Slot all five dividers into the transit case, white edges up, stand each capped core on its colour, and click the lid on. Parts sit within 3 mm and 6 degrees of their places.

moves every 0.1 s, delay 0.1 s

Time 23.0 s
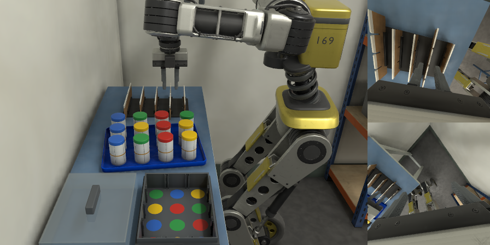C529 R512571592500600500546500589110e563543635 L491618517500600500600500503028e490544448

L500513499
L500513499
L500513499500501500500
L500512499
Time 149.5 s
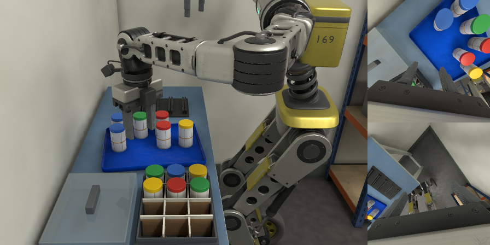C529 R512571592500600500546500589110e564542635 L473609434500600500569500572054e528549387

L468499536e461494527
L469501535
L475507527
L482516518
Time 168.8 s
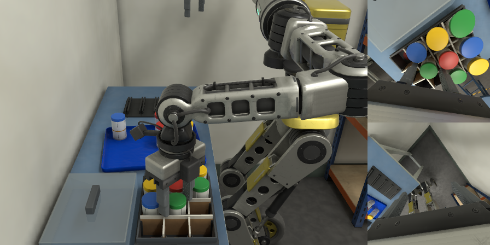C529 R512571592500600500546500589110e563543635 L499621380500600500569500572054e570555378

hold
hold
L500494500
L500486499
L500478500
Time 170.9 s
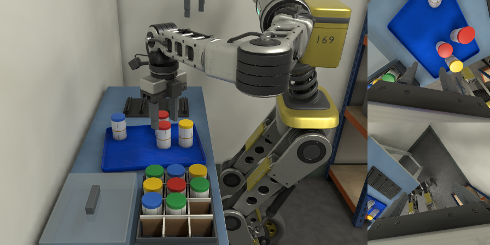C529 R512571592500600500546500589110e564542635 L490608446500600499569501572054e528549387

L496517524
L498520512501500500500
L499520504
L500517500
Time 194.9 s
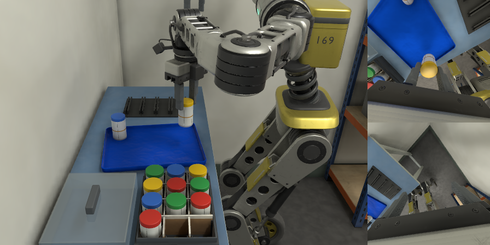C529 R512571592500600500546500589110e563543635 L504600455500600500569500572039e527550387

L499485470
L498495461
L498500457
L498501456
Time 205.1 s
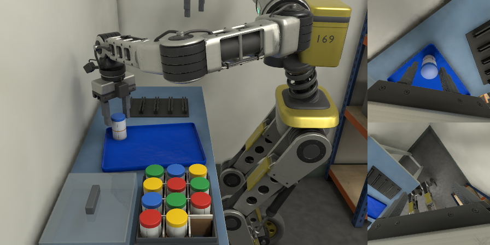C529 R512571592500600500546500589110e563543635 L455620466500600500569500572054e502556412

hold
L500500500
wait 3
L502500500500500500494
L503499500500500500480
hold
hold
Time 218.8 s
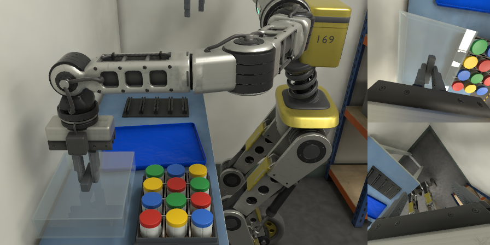C529 R512571592500600500546500589110e563542635 L456606384500600500600500502015e529550387

L509478501
L519484501
L527490501
L531496501501500501500
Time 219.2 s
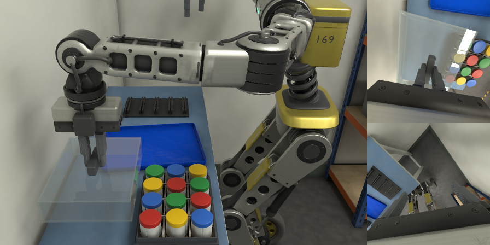C529 R512571592500600500546500589110e563542635 L464598384500600500600500502015e536549383

L533499501
L534499501
L534499501
L534499501501500500500
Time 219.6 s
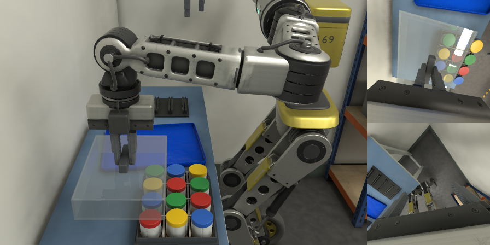C529 R512571592500600500546500589110e563542635 L478598385499600501600501502015e551551379

L533499501e532509496
Re501499500 L532499501
L532498501501500500500e531509500
L530499501
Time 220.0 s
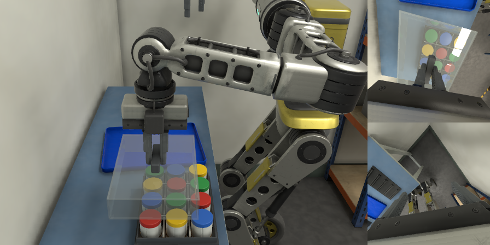C529 R512571592500600500546500589110e564542635 L493597385498600502600502502015e565554378

L523505501
L513510501500500500500
L505512501
L502511501
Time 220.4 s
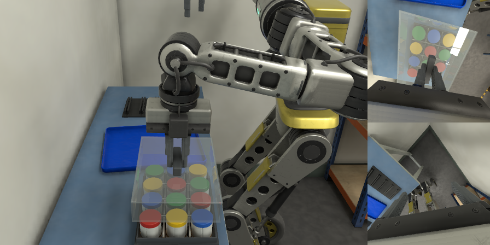C529 R512571592500600500546500589110e564542635 L499601386498600502600502502015e572556378

L500510500
L500510499
L500510499e501503500
L500509499
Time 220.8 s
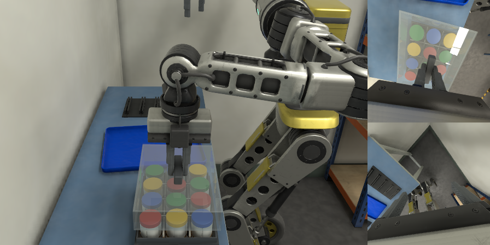C529 R512571592500600500546500589110e563543635 L500606386498600502600502502015e573556378

L500505500
hold
hold
hold
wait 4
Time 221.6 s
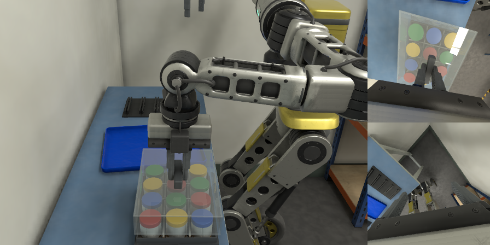C529 R512571592500600500546500589110e563543635 L500608386498600502600502502015e573557378

hold
L500502500
L499504500
L499505500
L500505500
L500505500
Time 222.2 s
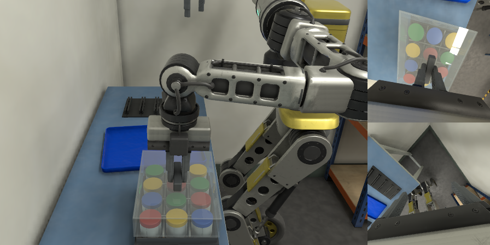C529 R512571592500600500546500589110e563543635 L499609386498600502600502502015e573557378

L500505500
L499504500
L499502501
L499501502499500500500
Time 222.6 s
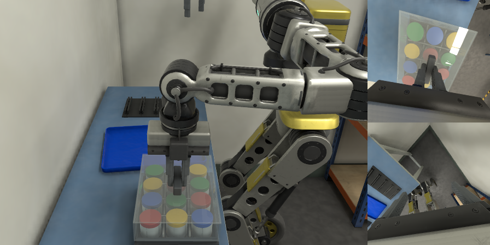C529 R512571592500600500546500589110e563543635 L499612386498600502600502502015e572556378

hold
L499500501
L499500500500500499500
L499501500499500499500
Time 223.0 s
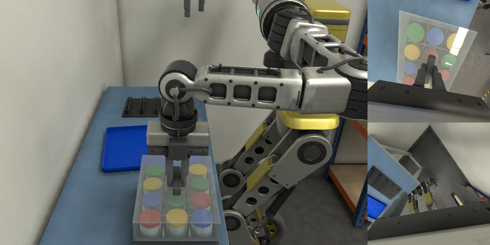C529 R512571592500600500546500589110e563543635 L499612386498600501600502502015e571556378

L500501500
L500501500499500500500
L499501500
L499501500
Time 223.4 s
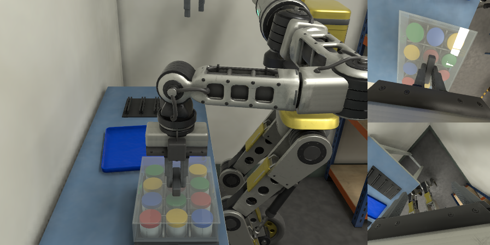C529 R512571592500600500546500589110e563543635 L499613386499600500600501502015e571556378

L499501500499500500500
L500502500499500500500
hold
hold
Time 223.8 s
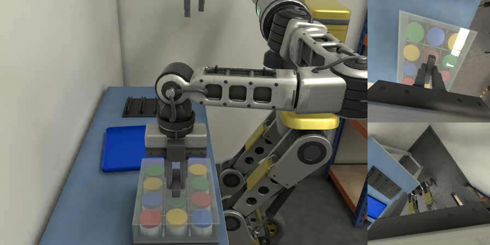C529 R512571592500600500546500589110e563543635 L499614386500600499600500502015e570556378

hold
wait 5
L500501500
L500502500
L500503500
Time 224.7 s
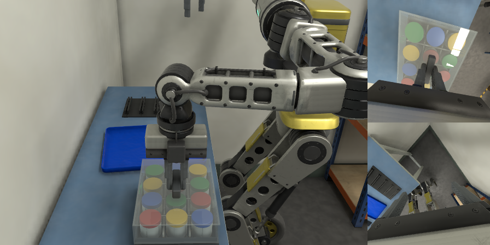C529 R512571592500600500546500589110e563543635 L499614386500600499600500502015e570556378

L499503501
L500504501
L500505500
L500506500
L499507500
L499508500
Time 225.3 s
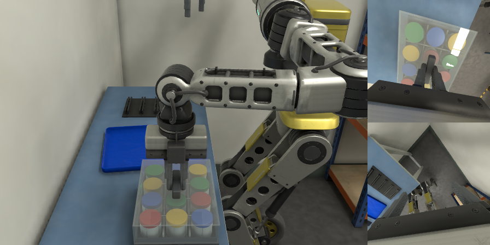C529 R512571592500600500546500589110e563543635 L499614386500600499600500502015e570556378

L499508500
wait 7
L499507500
L499506500
L499504500
L499503500
L500501500
L500499500
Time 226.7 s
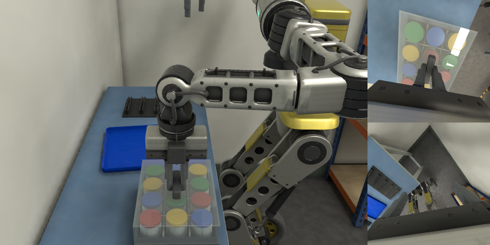C529 R512571592500600500546500589110e563543635 L499614386500600500600500502015e570556378

L500498500
L500497500
L500496500
hold
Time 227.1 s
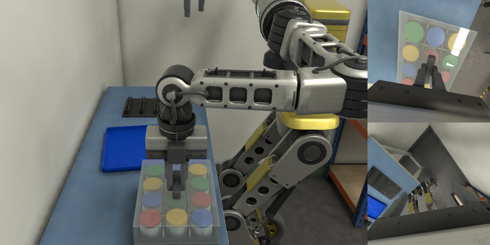C529 R512571592500600500546500589110e563543634 L499614386500600499600500502015e571556378

hold
hold
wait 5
L499496500
L499493500
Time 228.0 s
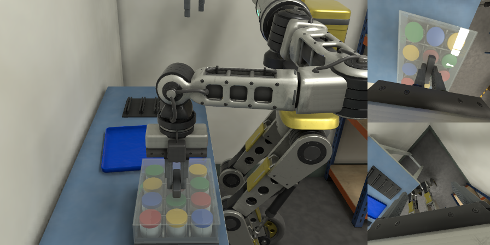C529 R512571592500600500546500589110e563543635 L499613386500600499600500502015e571556378

L499491500
L500492500
L500495500
hold
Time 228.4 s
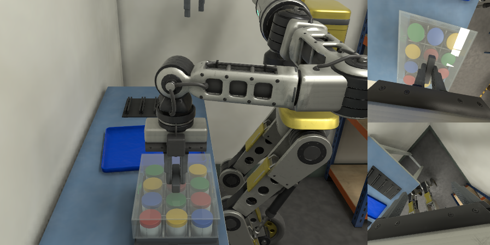C529 R512571592500600500546500589110e563543635 L499610386500600499600500502015e570556378

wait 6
L501500500501500500500
L501500499501500501500
L501501499501500501500
L501501499501500501500
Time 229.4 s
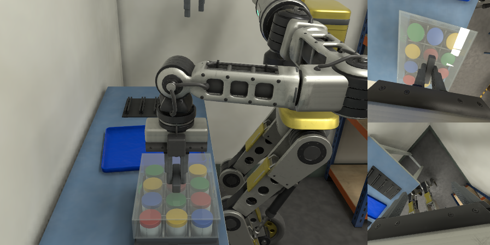C529 R512571592500600500546500589110e563543635 L499610386499600500600501502015e571556378

L501502499501500501500
L501502500
L500501501
L499500501
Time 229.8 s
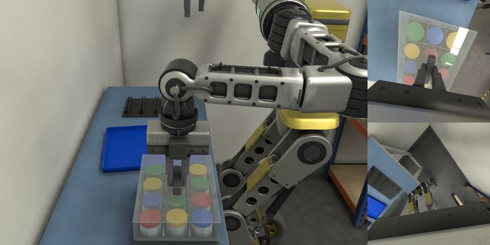C529 R512571592500600500546500589110e563543635 L499611386498600501600502502015e572556378

L499500501
L499501501
L499501501
L499501501
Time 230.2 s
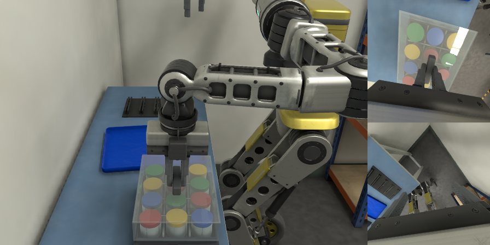C529 R512571592500600500546500589110e563543635 L499612386498600501600502502015e572556378

L499501500499500500500
L499501500
L499501500499500500500
L499501501499500499500
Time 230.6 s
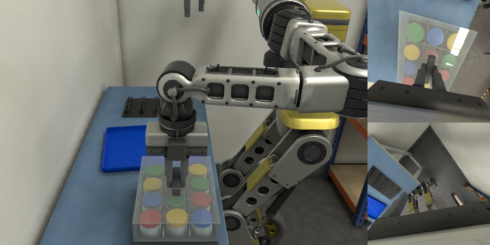C529 R512571592500600500546500589110e563543635 L499612386499600500600501502015e571555378

L499501500
L500501500
L500502500
L501502500
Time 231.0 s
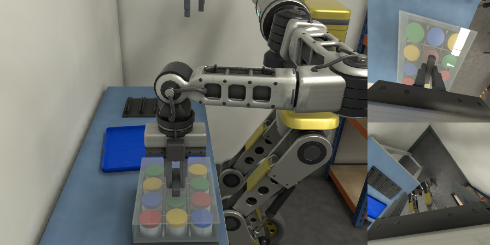C529 R512571592500600500546500589110e563543635 L499613386500600500600500502015e570555378

hold
hold
L500501500
L500502500
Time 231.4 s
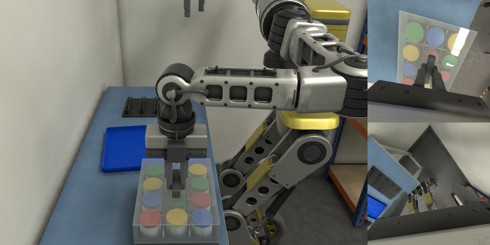C529 R512571592500600500546500589110e563543635 L499614386500600500600500502015e570555378

L500503500
L500503500
L500504500
L500505500
L500507499
L500508499
L500509499
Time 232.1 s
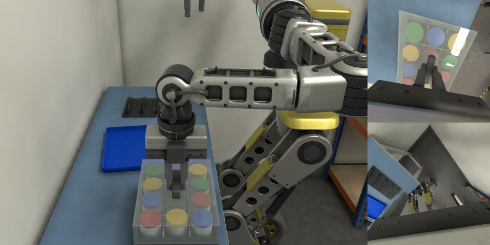C529 R512571592500600500546500589110e563543635 L499614386500600500600500502015e570555378

L499510500
L499512500
L499513500
L499515500
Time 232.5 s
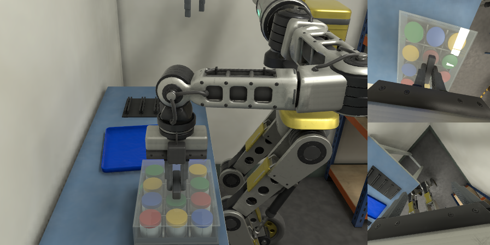C529 R512571592500600500546500589110e563543635 L499614386500600499600500502015e570555378

L499516500
Le499503500
hold
hold
hold
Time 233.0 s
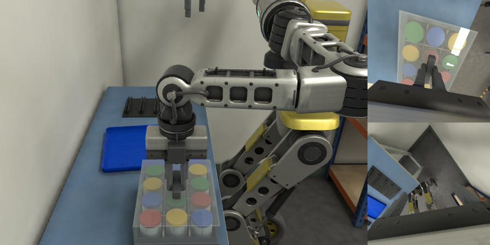C529 R512571592500600500546500589110e563543634 L499614386500600499600500502015e570556378

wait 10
L499514500
L499512500
L499511500
L499509500
L499507500
L499505500
L499504501
L499502501
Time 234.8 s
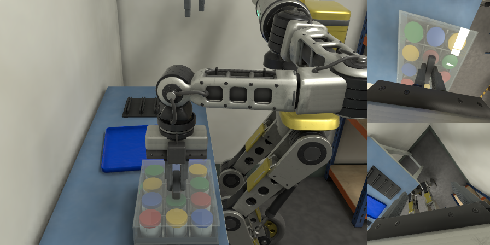C529 R512571592500600500546500589110e563543634 L499614386500600499600500502015e570556378

hold
L499501500
hold
L499500500
hold
L499499500
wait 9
L499498500
hold
hold
hold
hold
hold
hold
hold
L499498500500500500525
hold
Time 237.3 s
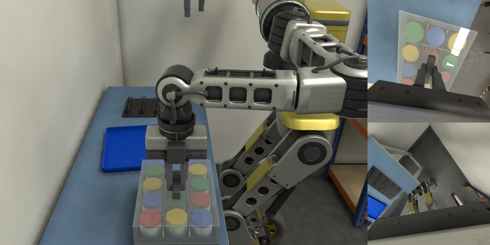C529 R512571592500600500546500589110e563543634 L499614386500600499600500502018e570556378

hold
hold
hold
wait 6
Re502495501 L500493500e500493500
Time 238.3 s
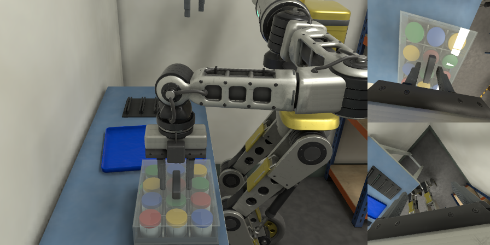C529 R512571592500600500546500589110e563543634 L499614386500600499600500502040e570556378

L501485500
L501477500
L501471500
L500466503
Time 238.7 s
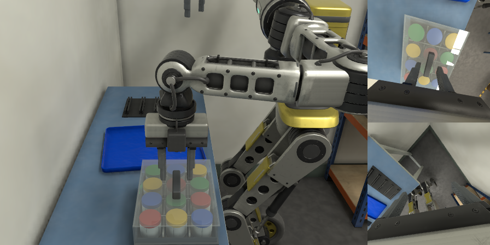C529 R512571592500600500546500589110e564542635 L499604386500600499600500502040e571554378

L501465507500500499540
L500468514500500499540
L499472520500500500540
L499475525500500500529
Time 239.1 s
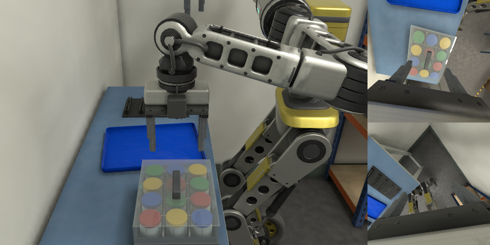C529 R512571592500600500546500589110e564542635 L499590392500600499600500503085e567553378

L500477528
L500477528
L499478526
L499484520
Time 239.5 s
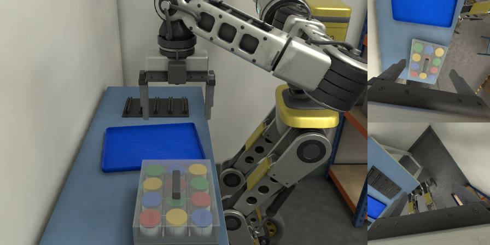C529 R512571592500600500546500589110e564542635 L499580404500600499600500503110e560552378

L499490514
L499495507
hold
L500500500
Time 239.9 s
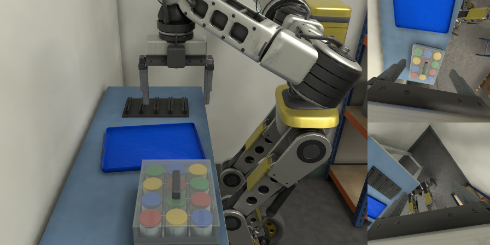C529 R512571592500600500546500589110e564542635 L498577407500600499600500503110e557551378

hold
hold
hold
hold
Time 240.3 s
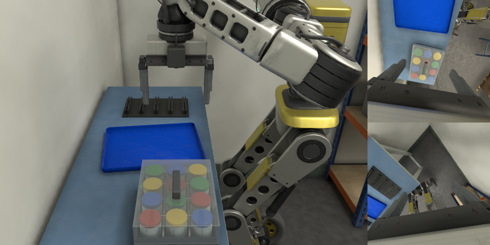C529 R512571592500600500546500589110e564542635 L498577407500600499600500503110e557551378

hold
hold
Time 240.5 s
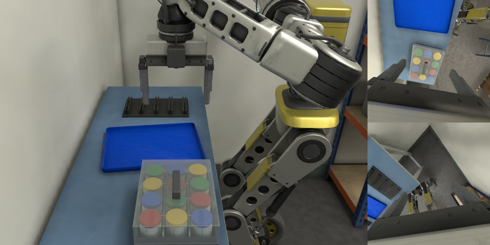C529 R512571592500600500546500589110e564542635 L498577407500600499600500503110e557551378

hold
hold
hold
hold
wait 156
done
